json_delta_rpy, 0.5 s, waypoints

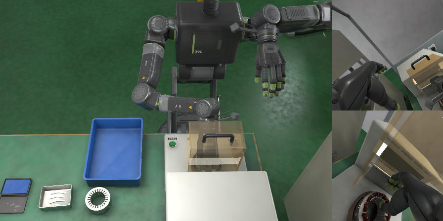R 598 -30 103, 8 0 -100, 100 0 8, 44, tips 15 16 124, 21 77 125, 4 73 125, -12 78 122, -28 79 109. L 505 112 428, 42 0 -91, -91 0 -42, 96, tips 15 12 123, 21 -104 125, 4 -106 125, -13 -107 121, -28 -103 103. Camera 1212 -212 1178, -63 1 -78, 1 100 1

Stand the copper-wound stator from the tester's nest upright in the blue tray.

{"right": {"position": {"x": 7.1, "y": -2.3, "z": -55.1}, "rotation": {"roll": 0.1, "pitch": 0.3, "yaw": -0.1}, "grip": 0.35, "thumb": {"thumb_x": 0.0, "thumb_y": 5.0, "thumb_z": 0.0}, "index": {"index_x": 0.0, "index_y": -5.9, "index_z": 0.0}, "middle": {"middle_x": 0.0, "middle_y": -4.6, "middle_z": -0.1}, "ring": {"ring_x": 0.0, "ring_y": -7.6, "ring_z": 0.0}, "little": {"little_x": -0.1, "little_y": -7.2, "little_z": 0.0}}, "left": {"position": {"x": 5.0, "y": 0.0, "z": -2.4}, "rotation": {"roll": 0.1, "pitch": 0.1, "yaw": 0.0}, "thumb": {"thumb_x": 0.1, "thumb_y": 0.1, "thumb_z": 0.0}, "index": {"index_x": 0.0, "index_y": -1.6, "index_z": 0.1}, "middle": {"middle_x": 0.1, "middle_y": -0.2, "middle_z": -0.1}, "ring": {"ring_x": 0.1, "ring_y": 0.2, "ring_z": -0.4}, "little": {"little_x": -0.1, "little_y": -1.0, "little_z": -0.8}}}
